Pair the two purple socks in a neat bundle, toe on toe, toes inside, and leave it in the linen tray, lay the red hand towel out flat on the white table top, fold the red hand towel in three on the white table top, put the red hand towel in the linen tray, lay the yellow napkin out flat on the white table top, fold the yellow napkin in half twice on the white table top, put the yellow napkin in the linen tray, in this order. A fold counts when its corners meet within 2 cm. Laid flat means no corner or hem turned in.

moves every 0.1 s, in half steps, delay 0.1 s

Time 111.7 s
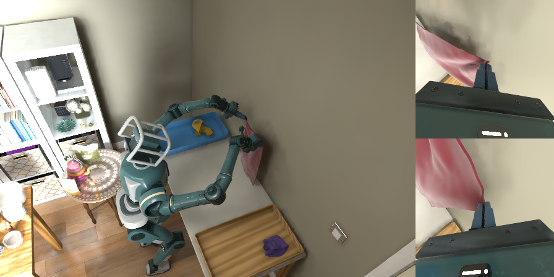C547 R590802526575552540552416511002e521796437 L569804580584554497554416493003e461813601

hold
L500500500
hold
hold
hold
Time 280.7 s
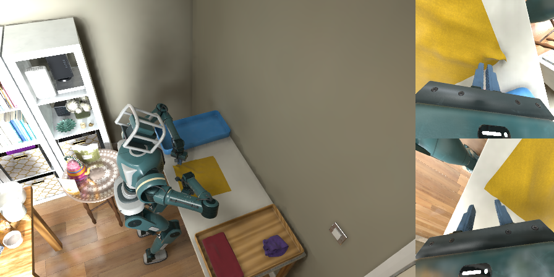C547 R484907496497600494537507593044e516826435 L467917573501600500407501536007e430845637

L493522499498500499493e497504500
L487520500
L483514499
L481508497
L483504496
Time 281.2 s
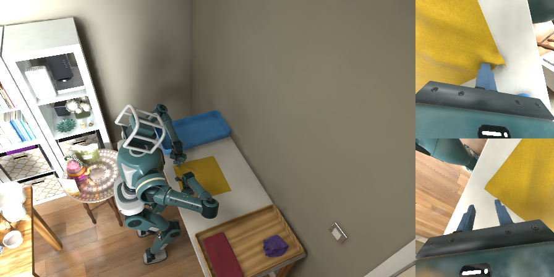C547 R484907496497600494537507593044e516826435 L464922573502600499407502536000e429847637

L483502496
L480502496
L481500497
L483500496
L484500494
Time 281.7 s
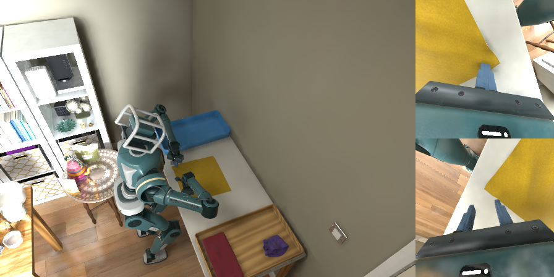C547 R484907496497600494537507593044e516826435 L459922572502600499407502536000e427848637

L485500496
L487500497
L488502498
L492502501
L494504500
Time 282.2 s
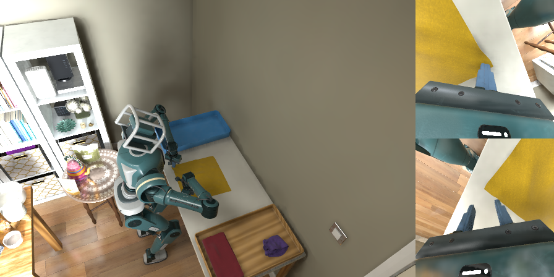C547 R484907496497600494537507593044e516826435 L455922571502600499407502536000e426849637

L496504499
hold
L498502499
L500502500
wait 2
L500496500500500500514
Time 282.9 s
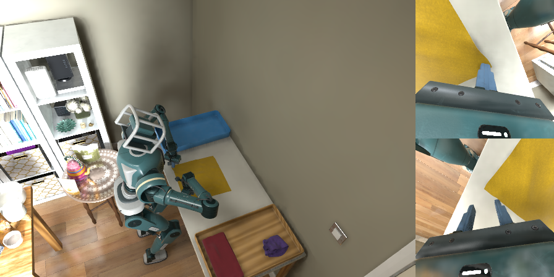C547 R484907496497600494537507593044e516826435 L455923571502600499407502536000e425849638

L500488500500500500508
L500480500
L500476500500500500504
L499474502
L500474503500500500515
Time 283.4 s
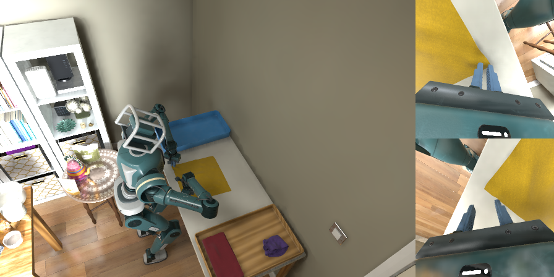C547 R484907496497600494537507593044e516826435 L455919571502600499407502536014e425848638

L499474502500500497500
L497474503498500496515
L496474505498500496500
L498476506498500496508
L500484503
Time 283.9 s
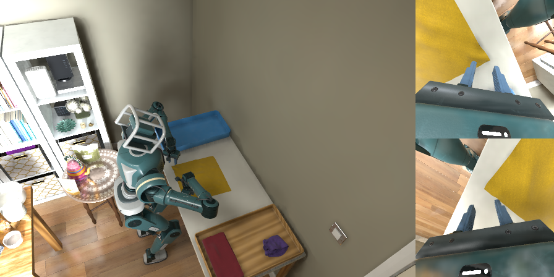C547 R484907497497600494537507593044e516826435 L454912572505600498407505536042e422844640

L502494501498500499500
hold
L500500500
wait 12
R497506503501500498500 L500504500
R495514506504500498503 L498512499
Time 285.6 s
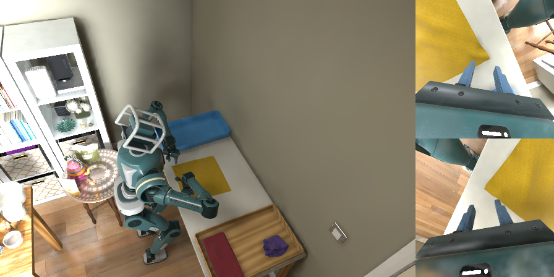C547 R484907496497600494537507593044e516826435 L454910572506600497407506536042e421843640

R491524508507502498500 L497520497502502501500
R489530509508504496500 L497526497
R487534512510504495495 L496530499
R487536512510504495500e504526511 L496532499
R489534509508504496500 L497528497499502502500
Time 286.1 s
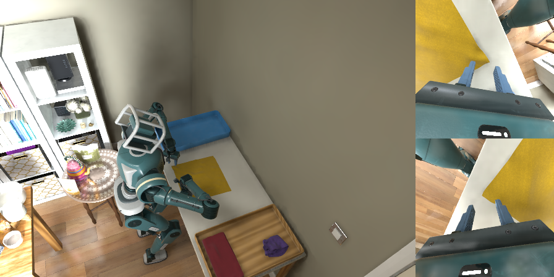C547 R481913499500600500539500592046e516831436 L454916572505600498407505537042e422846640

R492528506 L498526499
R496522502503500500500 L498520499
R499516502 L500516500
R500514500 L500514500
R500512500 L500512500
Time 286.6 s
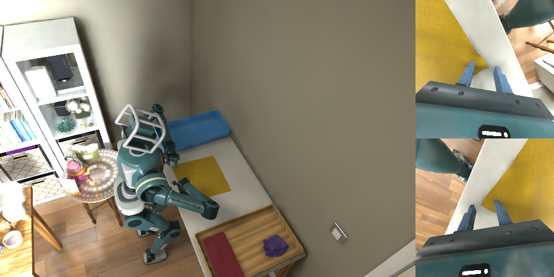C547 R480920500502600504540496592042e516837438 L453922571504600498407505538042e422849639

R502510501 L498508499
R502506501500500500495 L500508500500500500495
R500502503 L501508498
R503502505501500498492 L507508498500500497494
R504502508 L510508495e508500499
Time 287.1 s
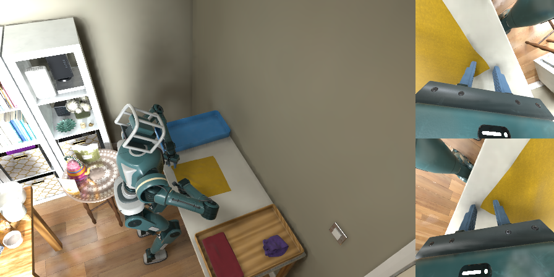C547 R480922500502600503540496592037e516838439 L453923572504600498408504538038e422849639

R505502510503500500495 L511508496497498497494
R505502510503500500500 L511508496
R505502510504500498494 L511508496498500496494
R505502510 L512508495
R506502508504500498495 L511508496498500496494
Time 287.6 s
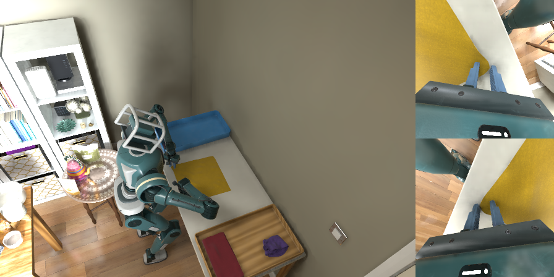C547 R480922502502600505540495592023e517838439 L454923571505600498407505538023e423849638

R505502507 L514508496
R506502508504502498500 L513508498498500496500
R505502507504502498497
hold
hold
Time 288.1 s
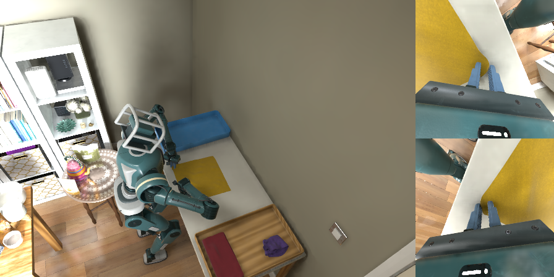C547 R481922503503600507540492591016e517838439 L455923570505600498408506538018e424849638

R502502504503500500497 L513508498497498495494
R504502508503500500494 L514508496496498492491
R505502510504500498500 L514508496496500492500
R504502508505500497497 L511508496496500492497
R503502505508500496500 L514508496495500490500
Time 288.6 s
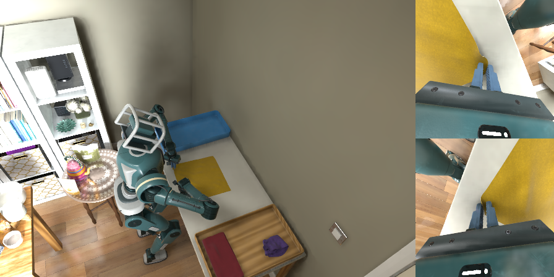C547 R481922504504600509540491591009e516838439 L456923570508600497408509537010e423849638

R503502505507500498497 L510508498496500492500
R503502505504500498500 L510508498496500492500
R503502503503500500500
hold
hold
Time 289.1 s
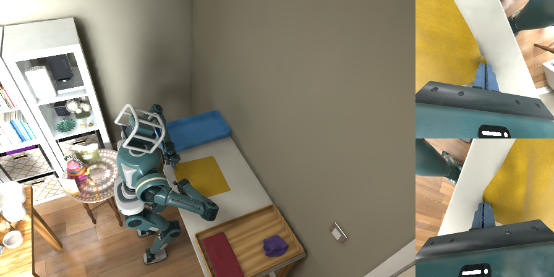C547 R482922505506599513540486591002e516839438 L456923570512599495408513537004e421849639

hold
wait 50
R504496501497504500500 L514502499498494499500
R509490502496510502500 L520496501500490500500
R516478506495518503500 L523482504500482503495
R522468508495526503500 L523468507502476504500
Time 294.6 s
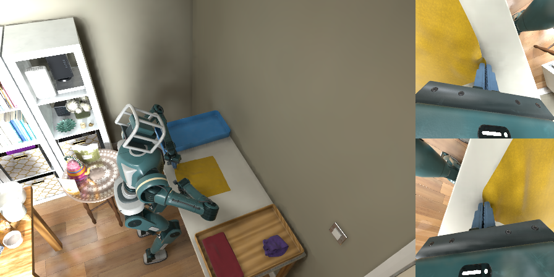C547 R483921505506599512543487589002e516839438 L458923570512599495407513534003e422849638

R527460512493530505500 L528460508502470507500
R532458511490532505500e506466508 L532458509502466510500
R534458513492532506500 L533458510502468510500
R531462513493530505500 L533460510501470508500
R519476508497518503500 L520476507500482506500
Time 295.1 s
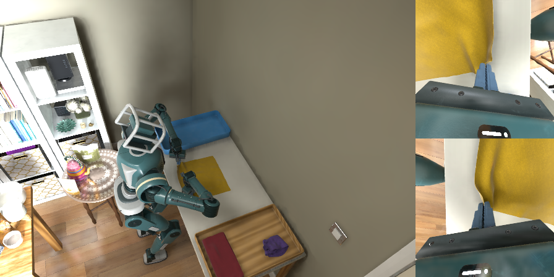C547 R490911508504600504565495575002e517831439 L466913572506600499401506508002e428845637

R507492504499506502500 L507492504
L500500500
hold
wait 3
L500502500
hold
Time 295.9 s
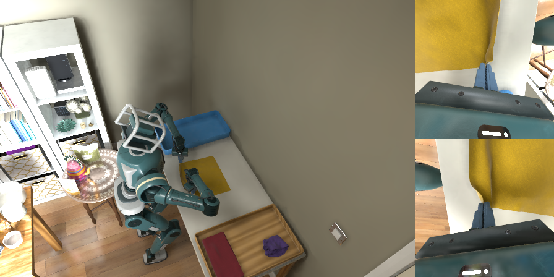C547 R493908509502600502571497570002e517830440 L468910573504600500400504501002e430844637

hold
hold
R516482506497512503500 L517482504500488503500
R537464513496522505500 L536462510500478506500
R548454517495526506500 L548454514499474507500
R553456518495526506500 L550456519498474509500
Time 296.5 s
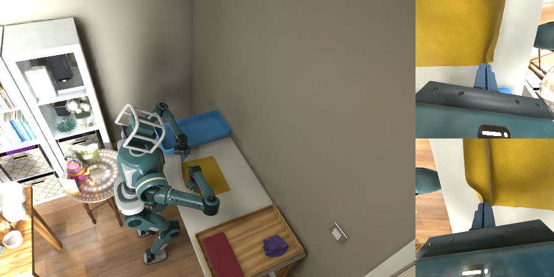C547 R498903511500600500578500563001e517828440 L473905574501600500400501491002e432843636

R557462519495526506500 L554464520498474509500
R557472519495526506500 L555474518499474507500e527482489
R557486519498526506500 L555486518499472507500
R557496519498526506500e503496518 L555494518499474507500
R555500518496526507500 L555498518498474506500
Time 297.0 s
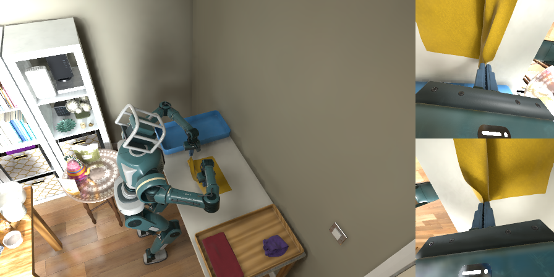C547 R513895516494600497590507542001e518824442 L487897579493600498406493467002e438838634

R557498519498526506500 L554498520498474506500
R555498518498526506500 L553500518498474506500
R555502515499526507500 L553504518498474506500
R552508515499526507500 L550510519495474506500
R550514516499526507500 L550516519496474505500
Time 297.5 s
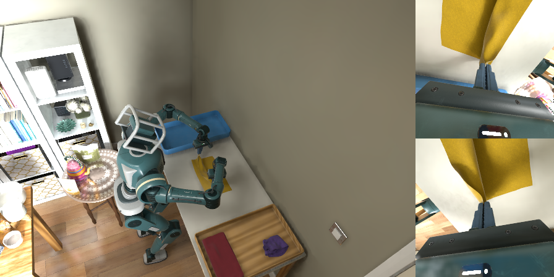C547 R528895520486599498597514519002e519825448 L501898584488599493417486446002e446839629

R547524516499526507500 L548524517496474505500
R545534515499526507500 L545534515496474505500
R542538515500526506500 L542540515496474505500
R541538514500526506500 L540542515496474505500
R539542512502528507500 L535544514493472505500
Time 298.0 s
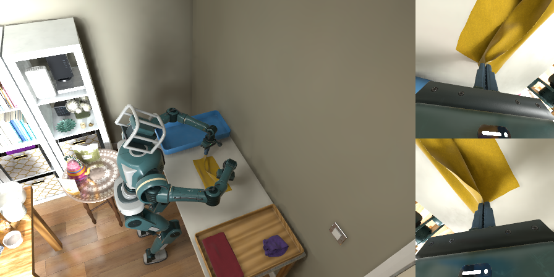C547 R540903524479598501598521496002e520831456 L513906588485598486433480429002e452843624

R538546511501532508500 L535546514493468505500
R536550510501532508500 L532550514493468505500
R533550510502530507500 L531550513493470505500
R525544508503524505500 L523542509495476503500
R517530504502518504500 L516528506497482500500
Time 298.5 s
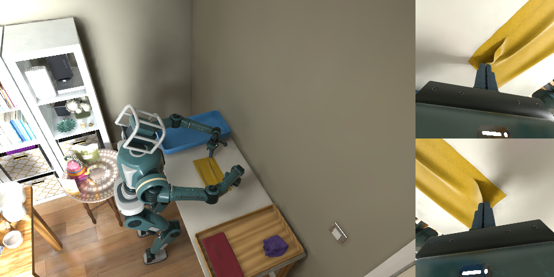C547 R550916526472596509591529470002e519841464 L522918591486596475456471415002e457850616

R509514502502510501500 L507514504498490499500
hold
L500500500
hold
hold
R506500500 L500500503
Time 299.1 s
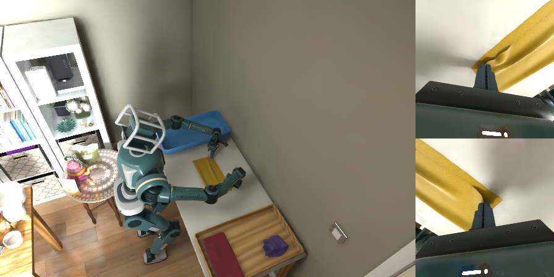C547 R552919527472595512589530465002e518844466 L523921592487596473461471413002e458852614

R510502501498500499500 L502500507503500500500
R514504502498500496500 L504498511504500498500
R518504500497500495500 L505498512505500497500
R520504498497502495500 L505498512505500497500
R516504500 L504500511
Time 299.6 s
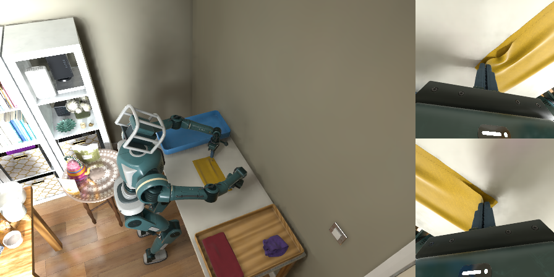C547 R555919527475596510589527464002e518844468 L524921594489597476460474412002e458851615

R511504499500500497500 L502502510501498498500
R508506499
R507506498 L500504503
R503504500 L502504501
hold
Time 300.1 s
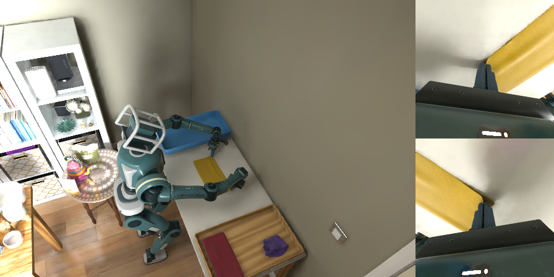C547 R558920526476597510590526464002e518845471 L525921596490597477461475411002e458851615

R500502500 L500500500
hold
hold
R504500498500500500515 L502500504500500500514
R505500497500500500513 L502500507500500500513
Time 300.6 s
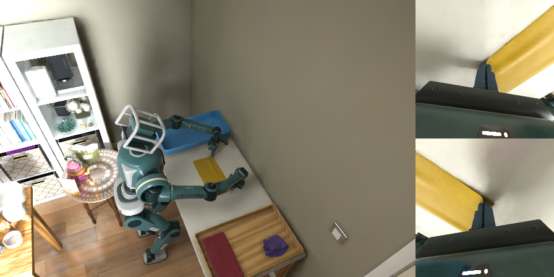C547 R558921526476597510590526464004e517845471 L525921596490597477461475411002e458851615

R508500496498500499500 L505500510503500500500
R512500495497500495504 L507500511507500498506
R515500494495500490500 L507500514510500495500
R515500494495500488504 L506500515514500493504
R515500494494500485500 L506500515515500492500
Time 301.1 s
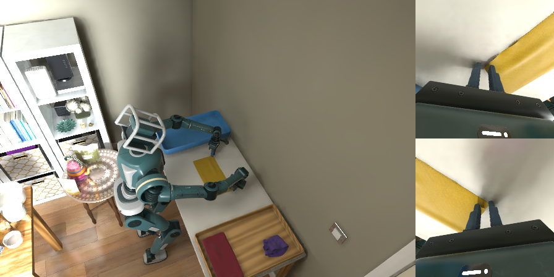C547 R561921525481598507591521464022e517845472 L526921599492598482460481410022e458851615

R514500493493500484504 L505500512514500493504
R512500495494500485500 L504500511512500495500
R508500496495502488504 L504500508512500495504
R503492497496504492500 L502492501511494496500
R497482500498506493505 L500482497508486496505
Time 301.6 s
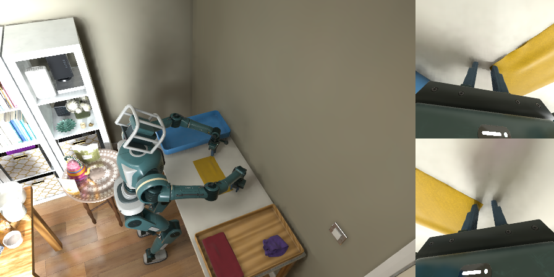C547 R564921524493600502592507462030e518842469 L527921602498600494460494409030e457849617

R493470502498510493500 L497470495507478498500
R492462504497514495503e505464488 L495462493506472500503e495472512
R492456504497516495500 L496456492504468498500
R490456505498516496500 L498458490504468498500
R492466504498512499500 L495468493503476500500
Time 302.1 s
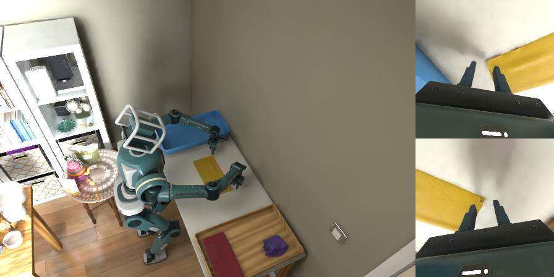C547 R562911524499600500588501452038e519835466 L527912600501600500482500402038e456843620

R496476502498508499500 L497476495502484501500
R499488502 L498486499502490501500
R500496500500502500505 L501496498500496500505
hold
hold
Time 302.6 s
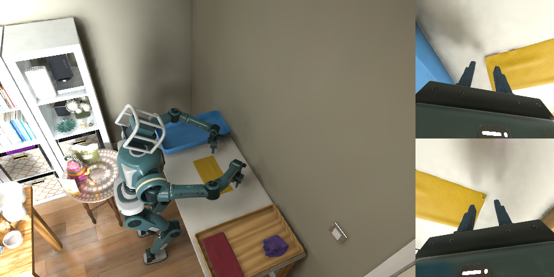C547 R561907525500600500585500447043e520831464 L526908599500600501493501400043e455841621

R500500500500500500497 L500500500500500500497
hold
hold
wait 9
R497502500500500500503 L498500499500498500500
R495504503500498500492 L498500499500496500500
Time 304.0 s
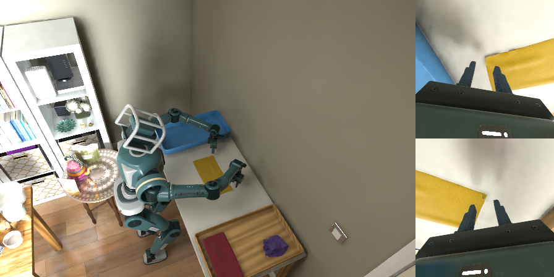C547 R561907525500600500585500447040e520831464 L526908599500600501493501400040e455841621

R492508504500496500500 L498502499499492502500
R489512507500494500482 L497502497497486500505
R486514507500494500500 L497502495497482500500
R484516507500494500492 L497502495498480499500
R484518507500494500500 L498502493498478499500
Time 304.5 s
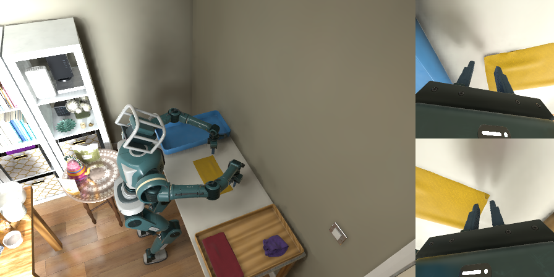C547 R559909526500600500587500450023e520832465 L526908599500600500503500400045e455841621

R484520507500494500494 L497502495497476500500
R486520507500494500500 L497502495497476500500
R489520507500494500500 L495504493497476500500
R490520505 L495504493498478499500
R493518502500498500491 L494504495498480499500
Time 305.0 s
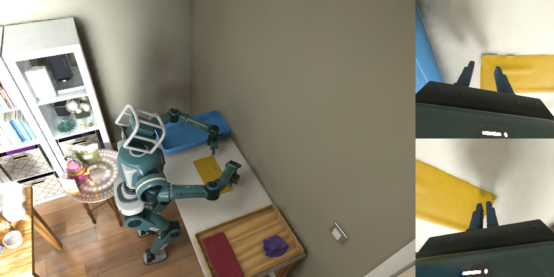C547 R555914528500600500589499455009e519834466 L525909597500600498524498403045e454842622

R499518502 L495502496497482500500
R503520500 L498502496497484500500
R507518498 L498502496500488500500
R508514496 L497502497500494500500
R510508498 L498500499
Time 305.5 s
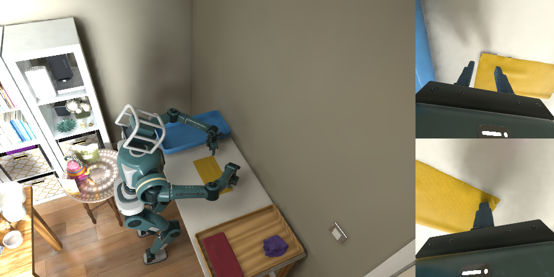C547 R555919528500600500590500456000e519837467 L524910595501600497539496408045e453843623

R511502496 L500500500500498500500
R514500496
R515502494
R515502494
R512500495
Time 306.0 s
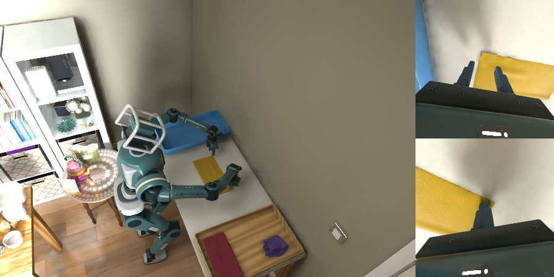C547 R558920527500600500590500456000e519839468 L524910595501600497541496409045e453843623

R511500496
R508502496
R504504498
R503506500
R503504500
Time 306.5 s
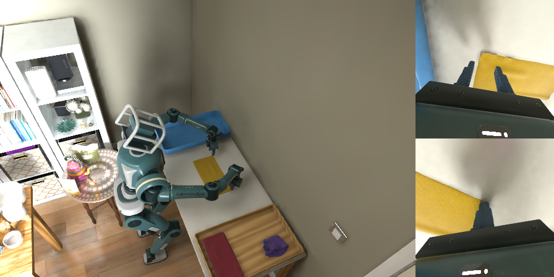C547 R560921526500600500590500456000e519839468 L524910595501600497541496409045e453843623

R503504500
hold
R500500500
R500494500
R500490500500500500514
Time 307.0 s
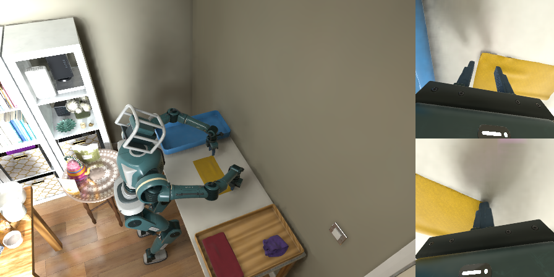C547 R561922526500600500590500456000e519840469 L524910595501600497541496409045e453843623

R500482500500500500507
R500476500500498500511
R496470502500494500500
R492466501500490500512
R487462502500484500500
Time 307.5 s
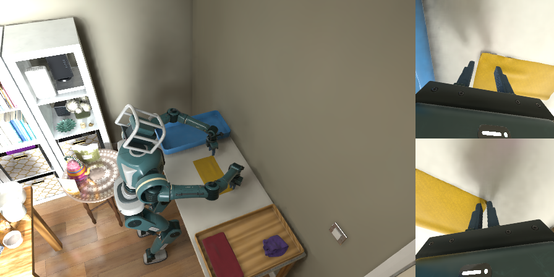C547 R560917526500600500591499458011e519837467 L524910595501600497541496409045e453843623

R483462504499480502506
R485466506499482502500
R489476504500486500500
R496488502
hold
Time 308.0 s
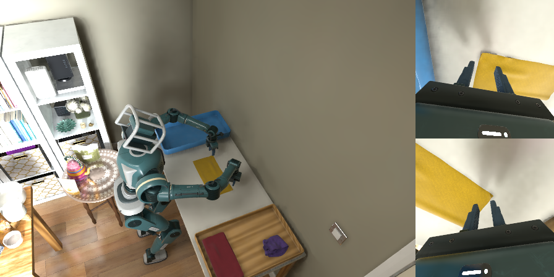C547 R557908527500600499596499471026e520832464 L524910595501600497541496409045e453843623

hold
hold
R497500500500498500500
R494498500499494502500
R490498499499490502500
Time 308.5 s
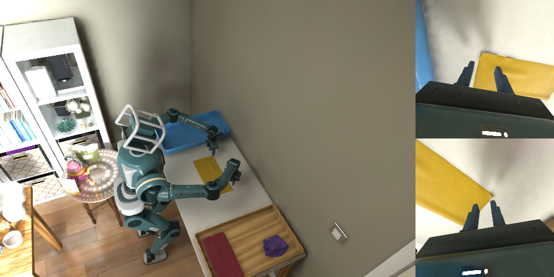C547 R557907527500600500596499473026e520831464 L524910595501600497541496409045e453843623

R484498500499486502505
R480496499498482499500
R476496501497478500500
R472494502497474500500
R469494503497472500500
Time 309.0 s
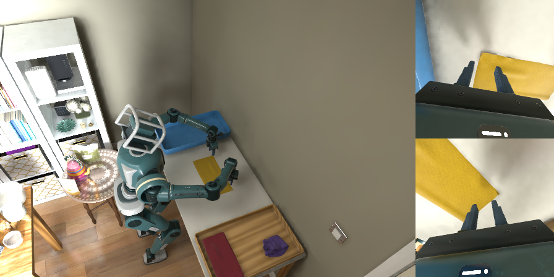C547 R552906528500600498599500489031e520830463 L524910595501600497541496409045e453843623

R467494501497468500500
R465496502496466502504
R461496503496464502500
R459494505496464499500e500486503
R461494506496462499500
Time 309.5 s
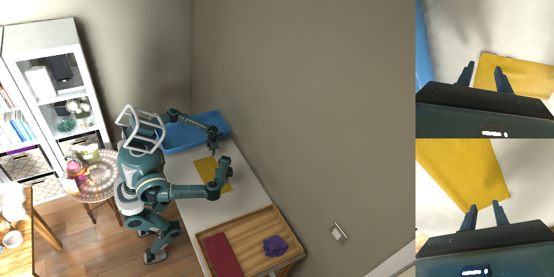C547 R542905529501600495598500520035e520828462 L524910595501600497541496409045e453843623

R462494507496462499500
R461496506496462499500
R462494507497462497505
R462496507496462499500
R464498509496464499500
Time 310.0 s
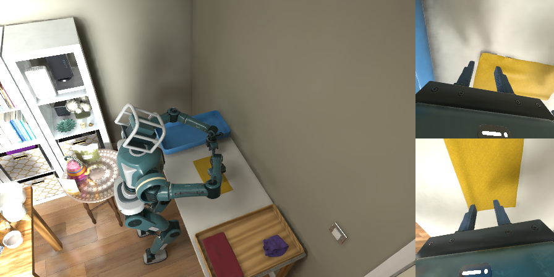C547 R531903531505600492585499553040e520825463 L524910595501600497541496409045e453842623

R468498513497466497500
R470498514497468497500
R471500515497468497500
R473500516498468499500
R472500521498466499500e496490523
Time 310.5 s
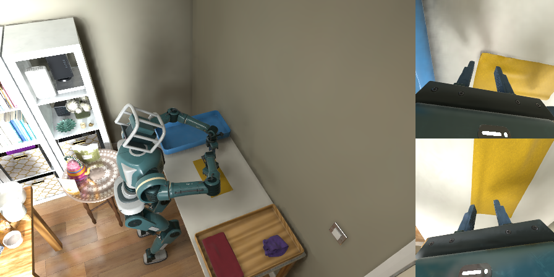C547 R522903534510599491565500576040e519824466 L524910595501600497541496409045e453842623

R471500525497466497504
R467502530495464496500
R467502533498464496500
R466502534498464496500
R466502537498464496500
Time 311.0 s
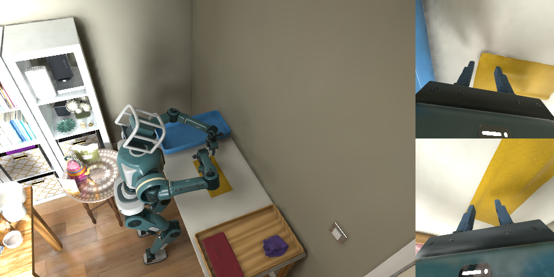C547 R514904542516599493537500593044e518823474 L524910595501600497541496409045e453843623

R466502540498462496500
R466502540498464496500
R466504540498466496500
R468504541498468496504
R471504541498470496500
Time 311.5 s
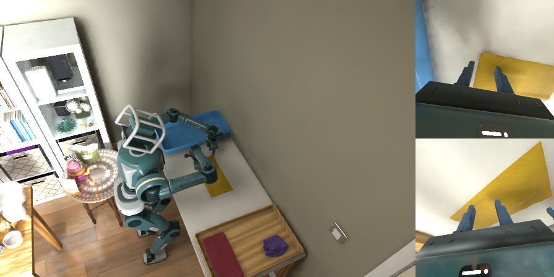C547 R504904552521598497505502600044e515823485 L524910595501600497541496409045e453843623

R472504542500470497500
R474504541500474497500
R475504539500478497500
R478504539498480499500
R482504540500484500503
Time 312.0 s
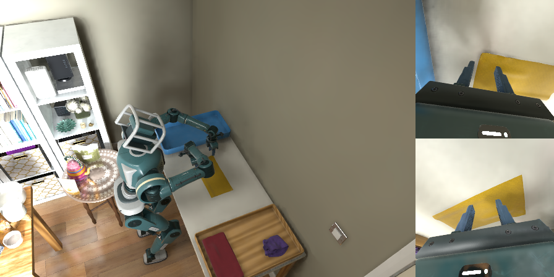C547 R497905563524597502481503598048e511824495 L524910595501600497541496409045e453843623

R485506540500486500500
R486508538500488500495
R488510539498490499500
R489510543498490499500
R489512543498490499500
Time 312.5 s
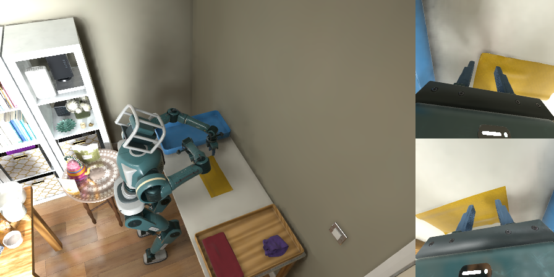C547 R493908573524597503469504595046e506827504 L524910595501600497541497409045e453843623

R491514542498492499500
R493514536500494500500
R497510531500494500500
R498508524
R498506514500498500500
